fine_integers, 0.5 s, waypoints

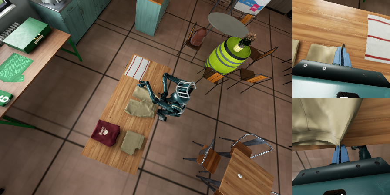R 279 71 863, 10 4 -99, 16 -99 -2, 3. L 709 32 921, 61 4 -79, 1 -100 -4, 4. Base. Camera 496 901 2724, 0 -37 -93, -91 -38 15
27864,7128,86341,-30964,-2396,-1598,291,70875,3215,92127,-29332,37,-10021,420,0,0,0

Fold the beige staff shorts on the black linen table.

27771,9145,89443,-30754,-1944,-1255,242,70835,6831,96278,-29208,85,-10058,596,6,1,0
